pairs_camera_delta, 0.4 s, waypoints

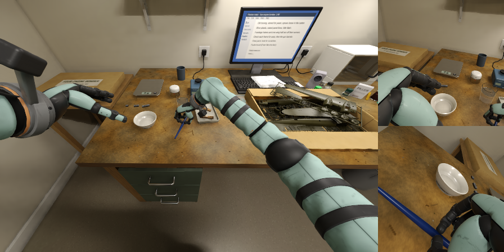R -26 -11 563, -3 76 65, -92 -27 27, 0, tips 15 29 90, 16 46 91, 5 37 54. L -162 -43 274, 59 14 80, 62 56 -55, 81, tips 13 10 103, 18 -89 104, 3 -89 105. Camera 451, 0 -69 -72

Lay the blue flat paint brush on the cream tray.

R: position x=+43 y=-37 z=+25 rotation rx=+0.0 ry=+17.3 rz=+17.4 grip=+1 thumb thumb_x=+0 thumb_y=+2 thumb_z=-1 index index_x=+0 index_y=-3 index_z=-1 middle middle_x=+0 middle_y=+0 middle_z=+1 | L: rotation rx=+0.0 ry=-0.1 rz=+0.0
